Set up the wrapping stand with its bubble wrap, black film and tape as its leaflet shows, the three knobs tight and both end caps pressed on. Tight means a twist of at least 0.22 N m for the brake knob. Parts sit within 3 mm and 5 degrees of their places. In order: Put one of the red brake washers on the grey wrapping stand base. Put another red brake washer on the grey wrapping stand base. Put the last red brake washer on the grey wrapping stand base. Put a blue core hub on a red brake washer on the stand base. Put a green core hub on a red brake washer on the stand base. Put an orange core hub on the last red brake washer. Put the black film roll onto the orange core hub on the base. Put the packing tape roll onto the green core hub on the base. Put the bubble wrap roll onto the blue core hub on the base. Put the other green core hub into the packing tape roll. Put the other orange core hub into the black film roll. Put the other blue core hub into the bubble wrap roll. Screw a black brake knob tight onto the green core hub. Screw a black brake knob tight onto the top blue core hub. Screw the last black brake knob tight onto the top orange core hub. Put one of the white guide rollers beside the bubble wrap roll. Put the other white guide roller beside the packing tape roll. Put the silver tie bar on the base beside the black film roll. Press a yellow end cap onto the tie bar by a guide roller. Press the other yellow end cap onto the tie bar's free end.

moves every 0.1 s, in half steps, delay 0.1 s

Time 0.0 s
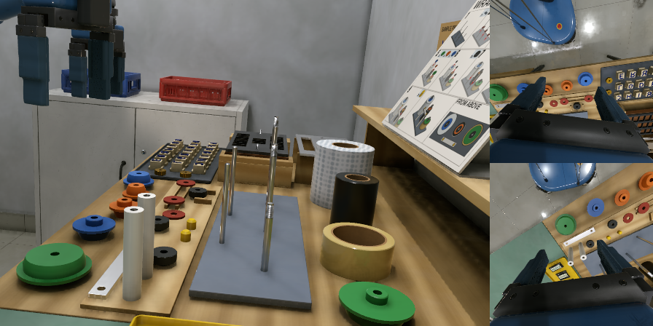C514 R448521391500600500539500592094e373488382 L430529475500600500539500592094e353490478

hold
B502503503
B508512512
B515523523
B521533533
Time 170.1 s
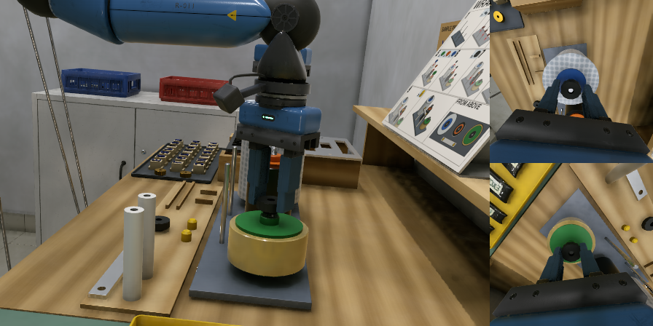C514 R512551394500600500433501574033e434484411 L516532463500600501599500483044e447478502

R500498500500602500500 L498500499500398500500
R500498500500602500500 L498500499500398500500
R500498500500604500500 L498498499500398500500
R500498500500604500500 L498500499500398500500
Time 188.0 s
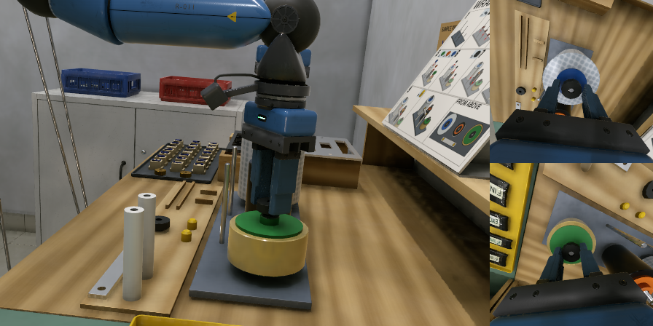C514 R511551394500600499466501594033e434484411 L516533463500600501598500522044e447479502

R502498501500602500500 L499500502500398500500
R502498501500602500500 L500500500499396502500
R502498501500602500500 L501500498500398500500
R500498500500602500500 L501498498500398500500
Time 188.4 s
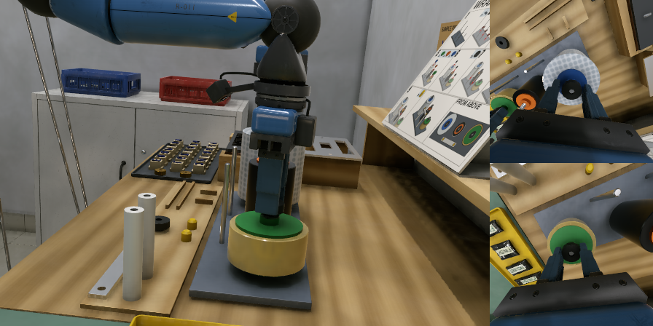C514 R511551395499600500552501586033e434484411 L516533463500600500544500590044e447479503

R501498498498604499500 L500498500500398500500
R501498498498604499500 L499500502500398500500
R501498498500602500500 L500500500500396500500
R501498498500602500500 L500500500500396500500
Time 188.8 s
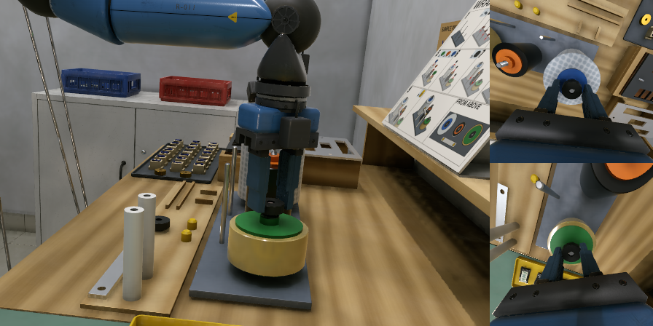C514 R512552395499600500597501523033e434484411 L516533463500600500467500594044e447479503

R500498500500604500500 L500500500500398500500
R500498500498604499500 L498500499500398500500
R498498499500602500500 L499498497500398500500
R498498499500602500500 L498498499500398500500
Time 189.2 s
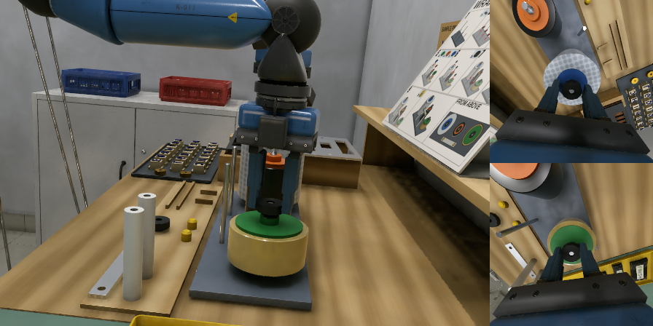C514 R512552394499600500589501455033e434484411 L516533463500600500414500551044e447479502

R498498499499604502500 L499500502500398500500
R498498499499600502500 L499500502501400498500
R498496499500584500500 L500500500501414498500
R498496499500566500500 L498498499498436499500
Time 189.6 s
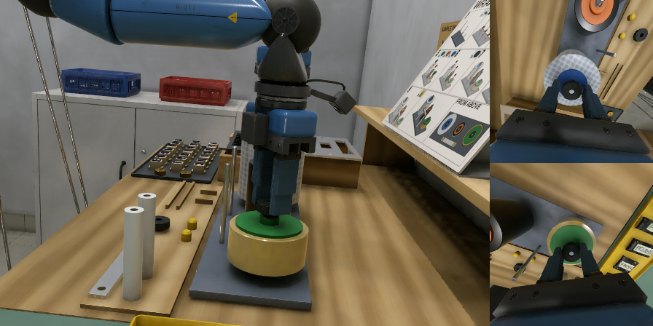C514 R512552394500600501534501406033e434484411 L516533463500600500403500477044e447479503

R498498499500536500500 L498498499498464499500
R498498499500512500500
hold
hold
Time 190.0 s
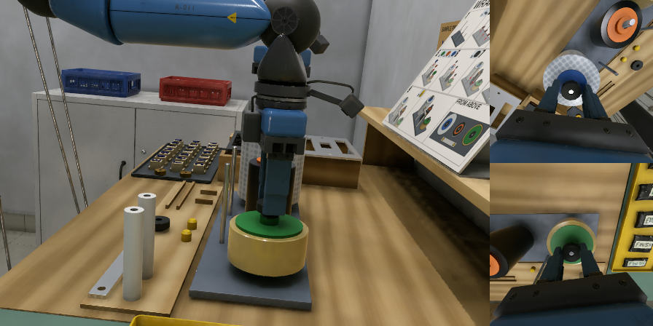C514 R512552394500600501510501401033e434484410 L516533463501600499410500456044e446479503

hold
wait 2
L498496499
hold
hold
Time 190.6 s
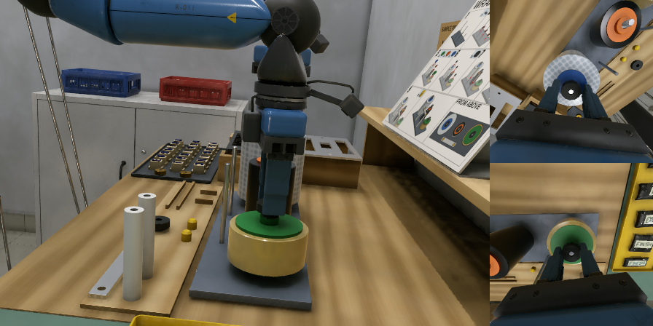C514 R512552394500600501510501401033e434484410 L516533463501600499410500456044e446479503

hold
R498500499500498500514 L498500499500500500460
R498500499500498500511 L498500499500500500460
L500500500500500500460
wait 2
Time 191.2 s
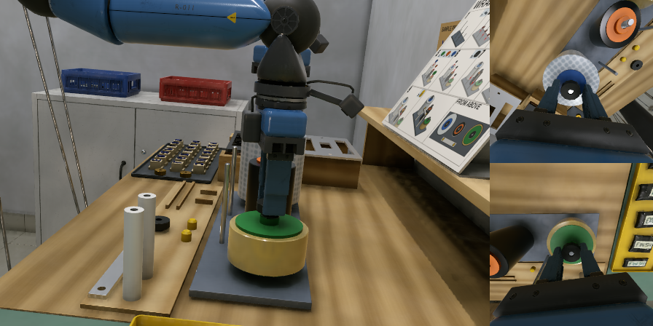C514 R512552394500600501511501401047e434484410 L516533463501600499410500456036e446479503

R499498502 L498498499500500500490
L498498499500500500490
L498498499500500500490
hold
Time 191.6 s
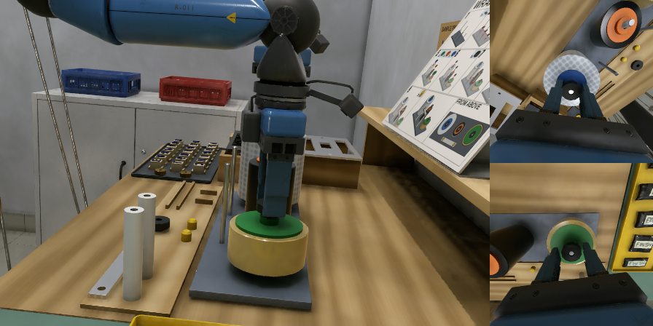C514 R512552394500600501511501401044e434484411 L516533463501600500410501456034e446479503

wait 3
R498500499500474500500 L497498501500510500500
R498500499500446500500 L497498501500522500500
R500498500500422500500 L497498501500532500500
R500498500500406500500 L497498501500538500500
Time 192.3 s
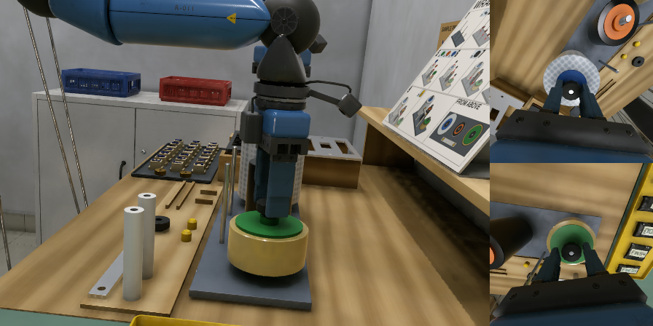C514 R512552394500600501547501412044e434484410 L516533463501600499405501470034e446479503

R499498502500400500500 L497498501500540500500
R499500502500396500500 L497498501500542500500
R500500500500396500500 L497498501502542501500
R498498499500398500500 L499498502502540501500
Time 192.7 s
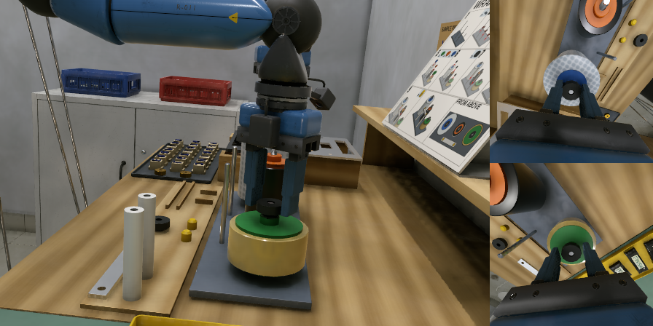C514 R512552394499600500592501462044e434484410 L516533463501600499400501497034e446479503

R498498499500398500500 L499498502500540500500
R497500501500398500500 L499498502500540500500
R499500502500398500500 L499498502500540500500
R499498502500398500500 L500498500500540500500
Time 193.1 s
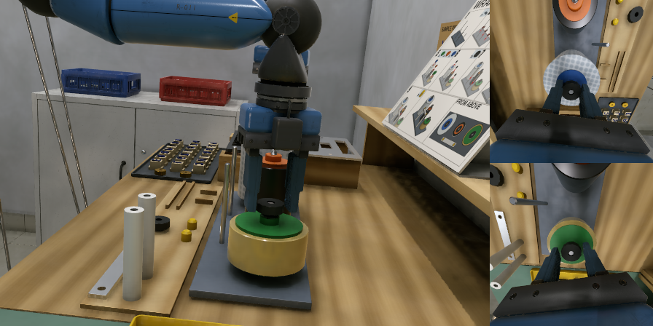C514 R512552394499600500592501539044e434484411 L516533463500600499404501528034e446479503

R500498500500398500500 L500498500500540500500
R500500500500396500500 L500498500500542500500
R500500500500398500500 L500498500500542500500
R500500500500398500500 L500498500500540500500
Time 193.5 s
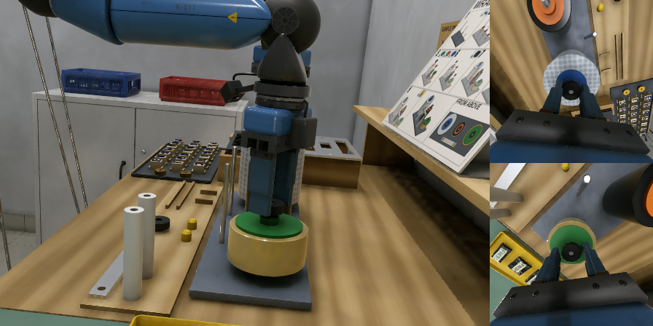C514 R512552394500600499537501593044e434484411 L516533463500600499418501557034e446479503

R500498500500398500500 L502498501500540500500
R500498500500398500500 L502498501500540500500
R500500500500398500500 L502498501500540500500
R500500500500396500500 L503498499500540500500
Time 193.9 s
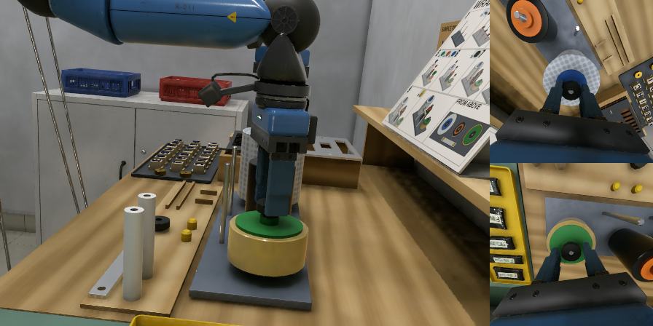C514 R511552394500600500460501592044e434484411 L516533463500600499440501580034e446479503

R500500500500396500500 L503498499500540500500
R500500500500398500500 L503498499500540500500
R500500500500398500500 L503498499500540500500
R501500498500398500500 L503498499500542500500
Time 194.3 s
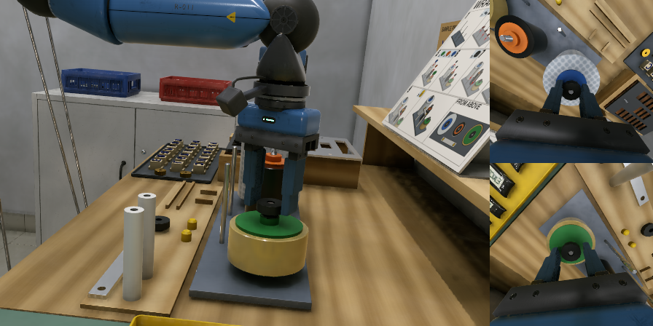C514 R511552394501600500407501535044e434484411 L516533463499600499467501594034e447479503

R501500498500398500500 L503498499500542500500
R500498500500400500500 L503498499501540498500
R500500500500414500500 L503498499501532498500
R502500501500434500500 L503498499500524500500
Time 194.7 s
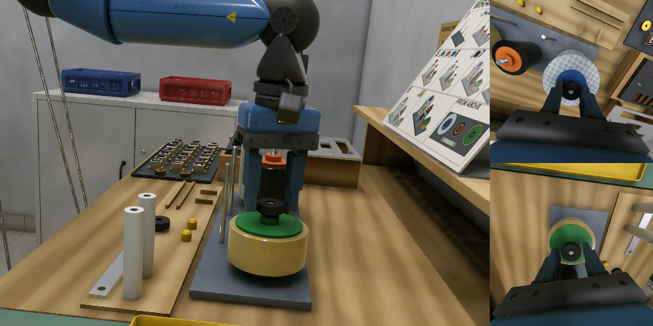C514 R512551394500600500408500461044e434484411 L516533464499600500498500600034e447479503

R502500501500464500500 L503498497500514500500
R500500500
hold
hold
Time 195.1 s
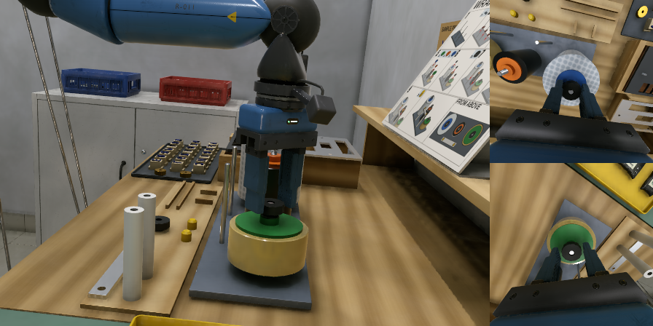C514 R512551394500600500420500441044e434484411 L516533464499600500507500600034e447479503

hold
hold
R501500498
hold
R501502498
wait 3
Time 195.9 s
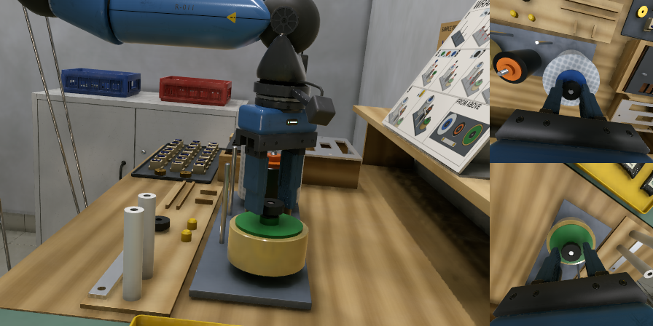C514 R512552394500600500419500441044e434484411 L516533464499600500507500600034e447479503

L502498496
hold
L501498498
hold
hold
hold
L500498500
hold
hold
hold
R500498500
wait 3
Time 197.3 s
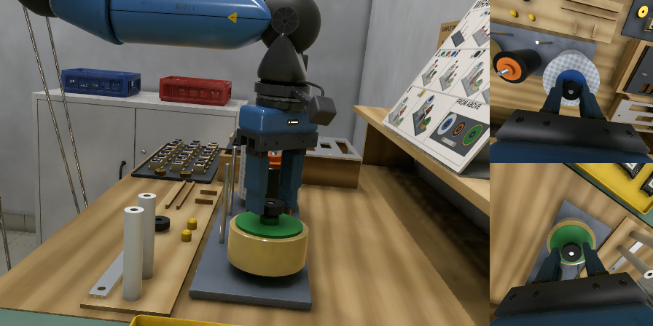C514 R512552394500600501419500441044e434484410 L516533464499600500506501600034e447479503

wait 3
L498498499500508500500
L498500499500520500500
L498500499500528500500
L498500499500530500500
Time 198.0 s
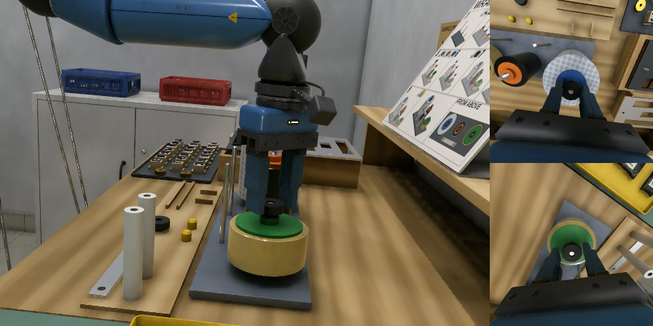C514 R512552394500600500419500441044e434484411 L516533464499600500519501598034e447479503

L498500499500530500500
L498500499500530500500
L500498500500530500500
L500498500500530500500
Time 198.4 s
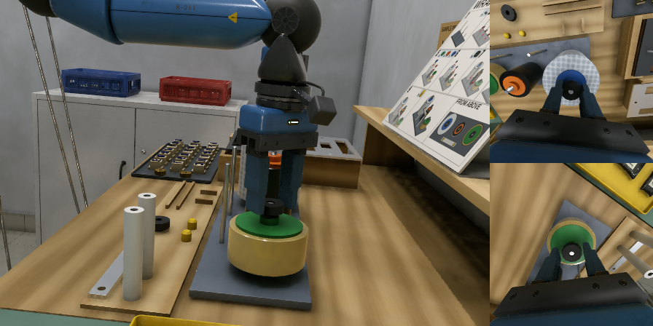C514 R512552394500600501419500441044e434484411 L516533464499600500541501591034e447479503

L498498499498530499500
L499498497498530499500
L498498499500532500500
L500498500500532500500
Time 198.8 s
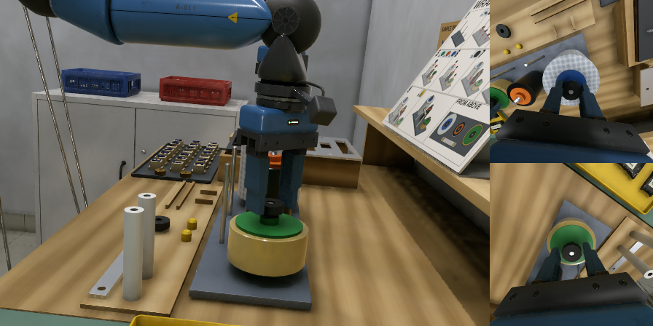C514 R512552394500600500419500441044e434484411 L516533464499600500561501579034e446479503

L500498500500530500500
L501498498500530500500
L499498497500530500500
L500498500500530500500
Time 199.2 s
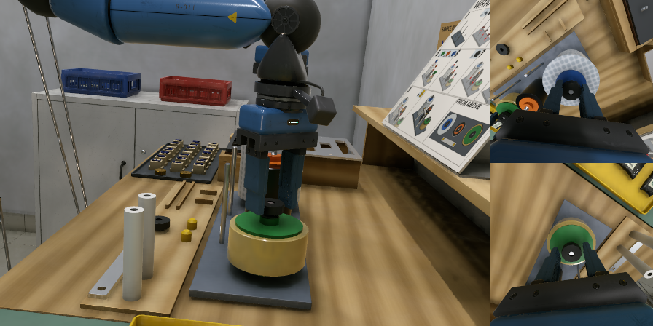C514 R512552394500600501419500441044e434484410 L516533464499600500578501563034e447479503

L500500500498530499500
L500500500498530499500
L498498499500524500500
hold
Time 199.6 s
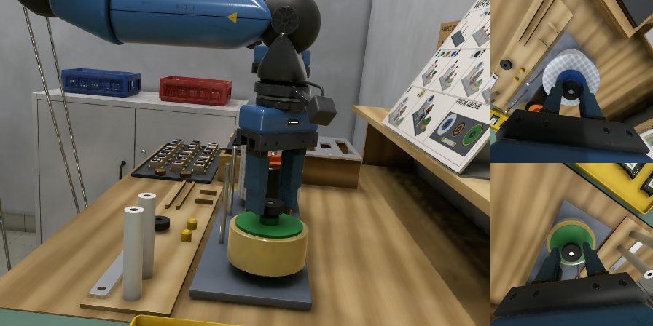C514 R512552394500600501419500441044e434484410 L516533464499600500590501545033e447479503

hold
hold
L498500499500506500500
L500500500500530500500
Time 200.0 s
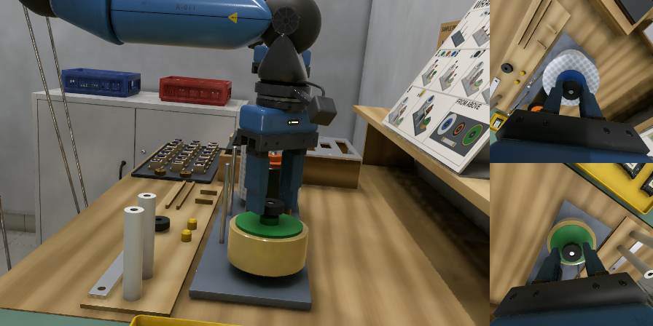C514 R512552394500600501419500441044e434484411 L516533464499600500590500543033e447479503

L500500500499554502500
L500500500499564502500
L500500500500566500500
L500500500498568499500
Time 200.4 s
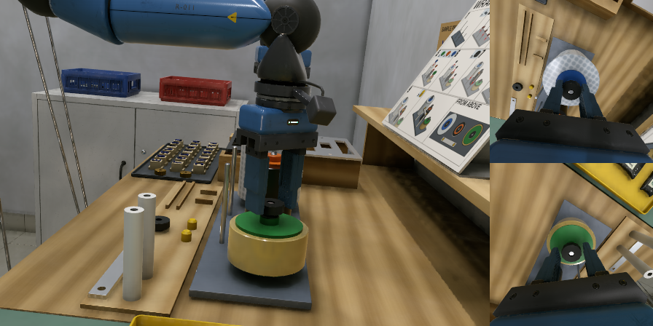C514 R512552394500600501419500441044e434484410 L516533464499600500600501499033e447479503

L500500500498564499500
L500500500500548500500
L500500500500532500500
L500500500500524500500
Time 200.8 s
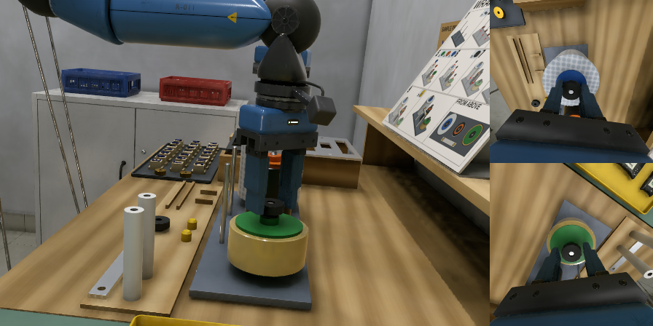C514 R512552394500600501419500441044e434484410 L516533464499600500593501463033e447479503

L500500500500524500500
L500500500500524500500
L500500500500524500500
L500500500500524500500
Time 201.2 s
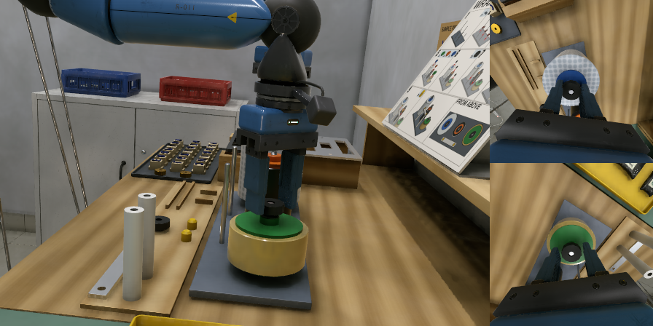C514 R512552394500600501419500441044e434484410 L516533464499600500585501448033e447479503

L500500500500524500500
L500500500500524500500
L500500500500524500500
L498500499500524500500
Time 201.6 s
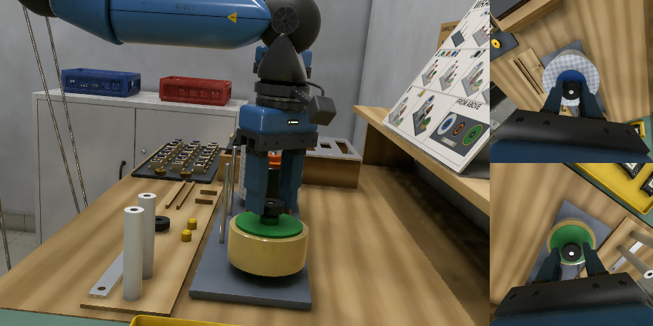C514 R512552394500600501419500441044e434484410 L516533464499600500575500434033e447479503

L498500499500524500500
L498500499500524500500
L500500500500524500500
L500500500500524500500
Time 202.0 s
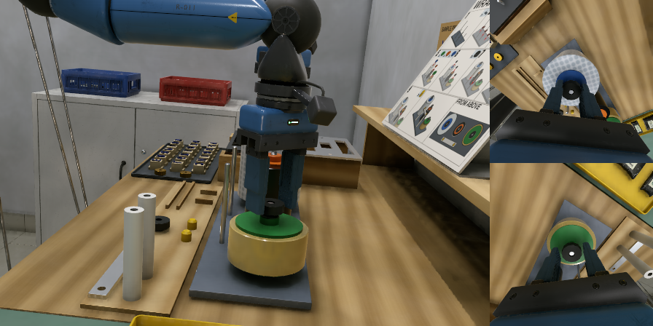C514 R512552394500600501419500441044e434484411 L516533464500600500563500422033e447479503

L500500500500524500500
L500500500500524500500
L500500500500500500500
hold
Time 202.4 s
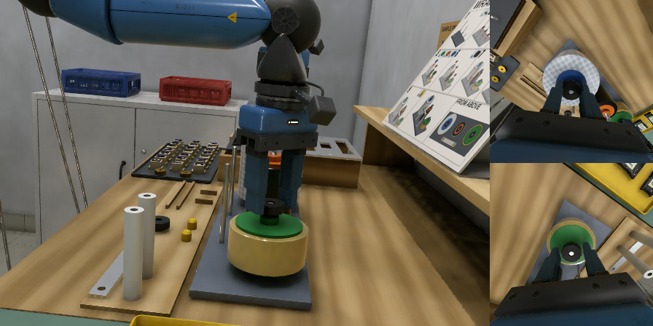C514 R512552394500600501419500441044e434484410 L516533464500600500554500416033e447478503

hold
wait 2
L500500500500500500519
hold
hold
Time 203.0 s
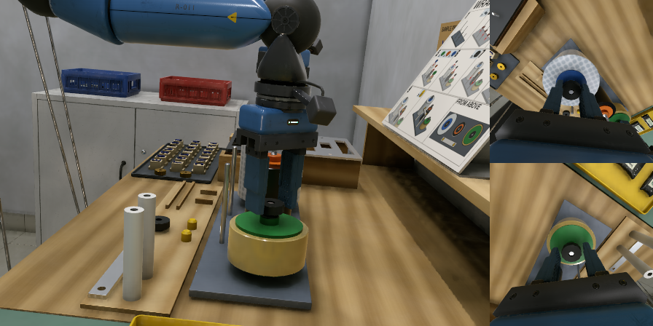C514 R512552394500600501419500441044e434484410 L516533464500600500556500417033e447478503

hold
hold
hold
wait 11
L500498500500494500500
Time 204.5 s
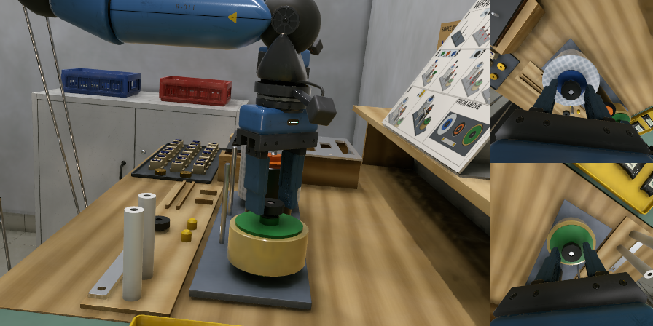C514 R512552394500600501419500441044e434484410 L516533464500600500556501417052e447478503

L498498499500472500500
L498500499500450500500
L497500501500442500500
L498500499500440500500
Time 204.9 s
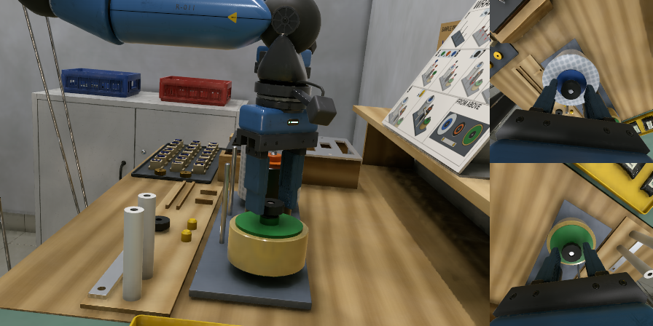C514 R512552394500600501419500441044e434484410 L516533464499600500575501434052e447479503

L498500499500440500500
L498498499500440500500
L500498500502440501500
L500500500502440501500
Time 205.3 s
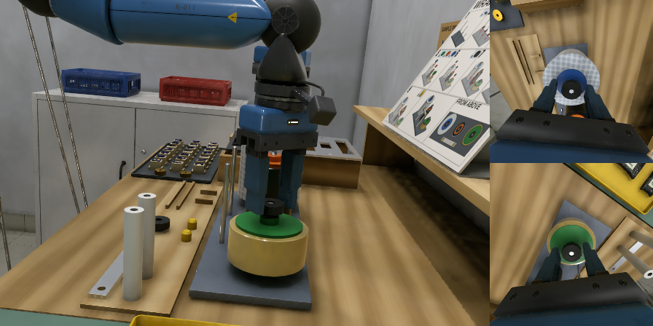C514 R512552394500600501419500441044e434484410 L516533463499600500597501476052e447478502

L500500500500446500500
L500500500500470500500
hold
hold
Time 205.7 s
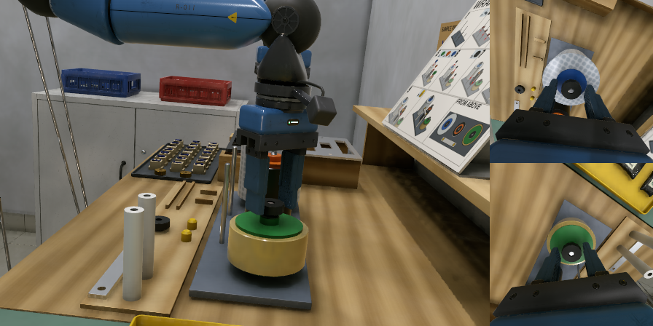C514 R512552394500600501419500441044e434484410 L516533463499600500600501507052e447478502

L497500501500500500500
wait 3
L500498500500500500460
L500498500500500500460
L500500500500500500460
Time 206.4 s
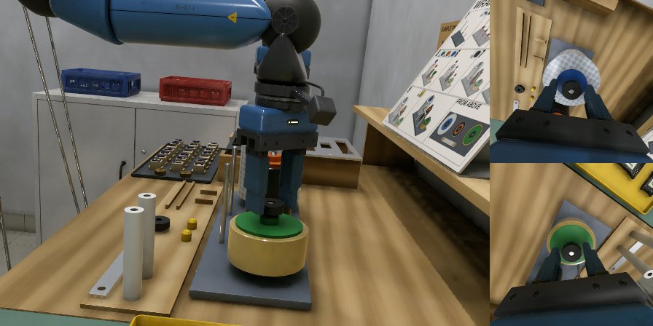C514 R512552394500600501419500441044e434484410 L516533463499600501600501507052e447478502

hold
L500498500500500500460
hold
hold
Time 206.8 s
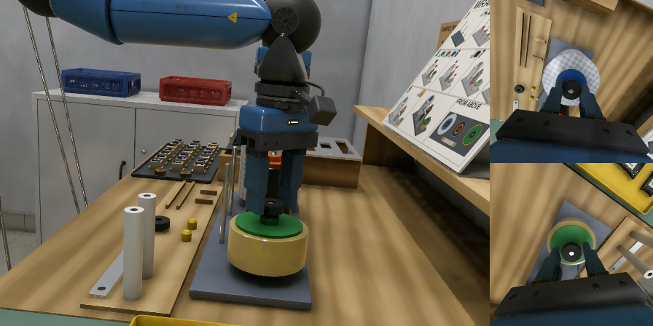C514 R512552394500600501419500441044e434484410 L516533463499600501600501507033e447478502

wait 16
L497498501500502500500
L498498499500510500500
L498498499500518500500
L498498499498522499500
L498498499500494500500
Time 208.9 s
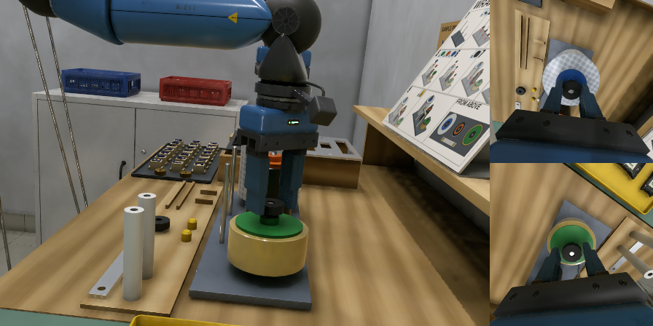C514 R512552394500600501419500441044e434484411 L516533463499600501600501499033e447479502

hold
hold
hold
hold
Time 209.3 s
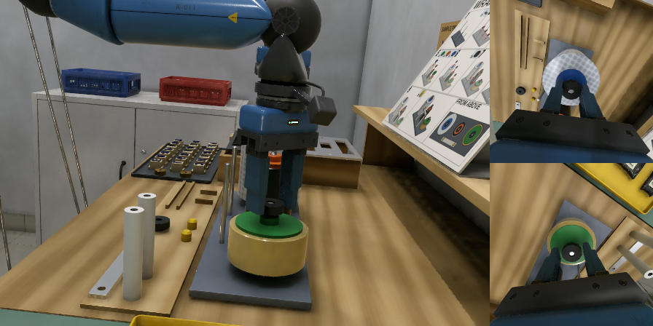C514 R512552394500600501419500441044e434484411 L516533463499600501600501503033e447478502

L499498502500498500519
hold
hold
hold
hold
